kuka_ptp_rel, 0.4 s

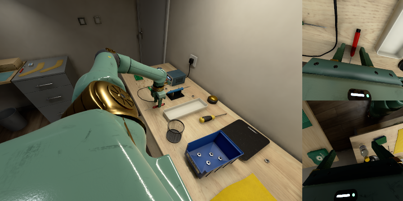R joints 105 12 69 110 26 130 7, 198 -575 340, 0 0 -100, 0 100 0, 110. L joints 43 87 -69 85 110 -71 20, 330 593 30, 0 0 -100, 5 -100 0, 45. Torso joints 406. Base. Head 68 42. Camera 76 78 570, 28 69 -67, 93 -37 0

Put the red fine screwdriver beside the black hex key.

L: PTP_REL {A1 -0.75, A2 -0.57, A3 -0.44, A4 -0.32, A5 -0.68, A6 2.04, A7 -0.07}
